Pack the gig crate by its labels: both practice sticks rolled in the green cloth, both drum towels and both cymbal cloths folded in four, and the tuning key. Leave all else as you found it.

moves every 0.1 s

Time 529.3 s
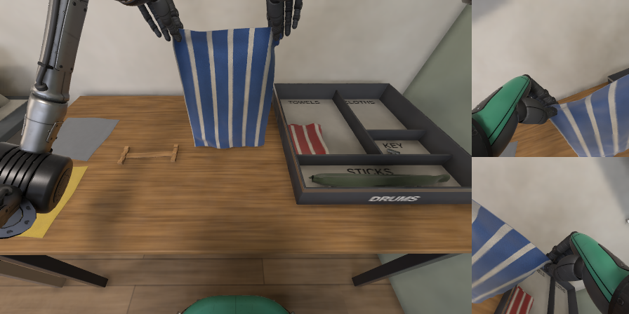C548 R523535378516593534494467594000t515545623i523553626m503547625r487547622l472549610e586513289 L465535377524591534509533406000t514458625i523449626m505452626r488453621l472451609e418560291 E500543

R500505499 L499506499
R500504492499500500500 L500505492499500500500
R500503484498501500500 L500504484498500500500
R500502479497501500500 L500503478497501500500
R500502474496501500500e508495494 L499504473496501500500
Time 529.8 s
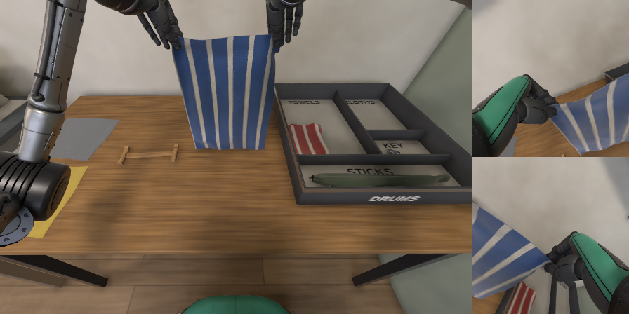C548 R523538371517594531495469595000t515545623i523553626m503547625r487547622l472549610e588514289 L465538371524592531508530405000t514458625i523449626m505452626r488453621l472451609e417563289 E500543

R500502472495501500500 L498503471495502500500
R500503471495501500500 L499504471495502500500
R500505473495501500500 L499505472495501500500
R500507475495501500500 L500508474494501500500
R500510476494501500500 L500510475494501501500
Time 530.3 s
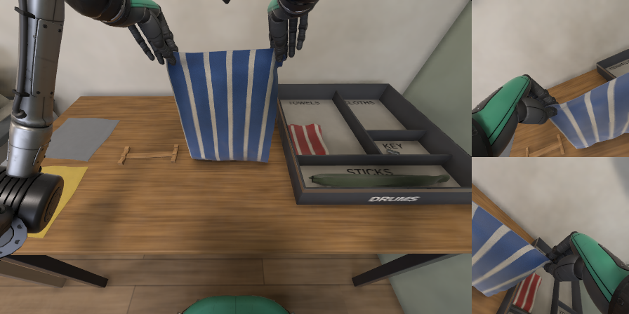C548 R523540359517596524496476597000t515545623i523553626m503547625r487547622l472549610e592513286 L464540358525594524506523403000t514458625i523449626m505452626r488453621l472451609e413566286 E500543

R501514476494501500500 L500514475494502500500
R501518476494501500500e507502496 L500516476494502500500
R501521476493501500500 L500520476494502500500
R501523477493501499500 L500522477494502501500
R500525476493501499500 L499524477493502500500e488510484
